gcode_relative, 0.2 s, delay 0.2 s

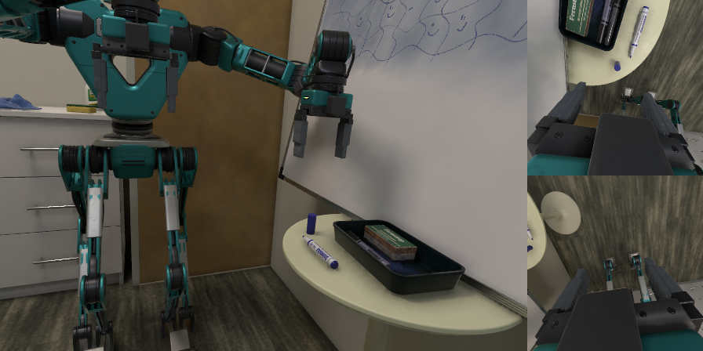R 473 10 877, 0 0 -100, 0 -100 0, 94. L 483 367 800, 1 -1 -100, 1 -100 1, 94. Camera 1036 1 891, -89 39 -23, 38 92 7

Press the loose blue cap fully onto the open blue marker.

T2 G91 G1 X0.8 Y-0.6 Z0.1 A0.3 B0.0 C0.1 S94.0
